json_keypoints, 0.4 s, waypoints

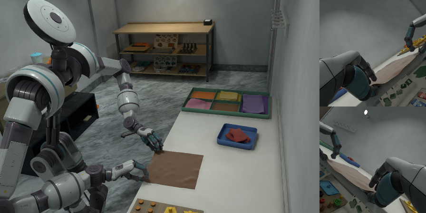R 440 -79 24, 65 27 -71, 66 27 71, 15, tips 22 40 153, 30 75 154, 6 74 154. L 463 166 24, 60 -37 -71, -60 37 -71, 14, tips 22 -40 153, 30 -74 155, 6 -75 155. Base. Camera 832 -1206 1024, -21 87 -45, 98 20 -7
{"right": {"points": [361.6, -111.2, 109.5, 428.5, -83.8, 12.2, 451.4, -74.6, 36.7], "thumb": [21.8, 39.5, 153.4], "index": [29.5, 75.0, 154.4], "middle": [5.7, 74.4, 154.4]}, "left": {"points": [390.8, 211.1, 108.8, 452.6, 172.8, 11.8, 473.0, 160.0, 35.9], "thumb": [21.9, -40.0, 153.2], "index": [29.7, -74.2, 154.7], "middle": [6.0, -74.8, 154.6]}, "base": [0.0, 0.0, 0.000]}

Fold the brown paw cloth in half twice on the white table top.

{"right": {"points": [365.4, -112.2, 111.1, 434.7, -84.3, 16.1, 453.8, -76.5, 36.8], "thumb": [21.7, 38.5, 153.3], "index": [29.5, 68.1, 154.4], "middle": [5.7, 66.5, 154.4]}, "left": {"points": [394.5, 211.5, 112.7, 460.6, 170.9, 20.7, 472.8, 163.4, 35.0], "thumb": [21.4, -46.7, 153.2], "index": [29.7, -65.3, 154.8], "middle": [6.0, -66.8, 154.6]}, "base": [-0.4, 0.4, 0.000]}
